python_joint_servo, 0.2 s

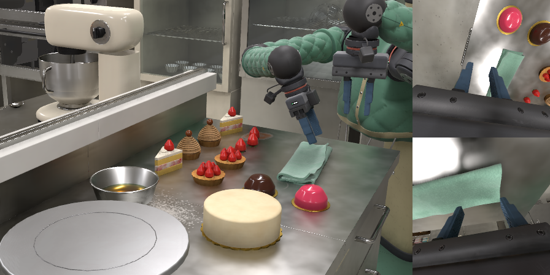R joints 88 -22 -76 58 103 -88 -60, 619 539 939, -36 28 -89, -62 -78 0, 70. L joints 130 80 -111 85 94 -111 -124, 654 778 1077, -3 2 -100, 78 -62 -3, 32. Torso joints 503. Camera 1343 1829 1402, -30 -90 -31, -95 30 3
right.servo_j([1.529, -0.392, -1.325, 1.014, 1.803, -1.537, -1.055])
right.gripper.move(0.070)
left.servo_j([2.278, 1.391, -1.937, 1.488, 1.637, -1.931, -2.164])
left.gripper.move(0.032)
torso.move(0.503)

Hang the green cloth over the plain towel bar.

right.servo_j([1.525, -0.385, -1.343, 1.021, 1.816, -1.517, -1.060])
left.servo_j([2.277, 1.392, -1.937, 1.489, 1.637, -1.930, -2.164])
torso.move(0.504)
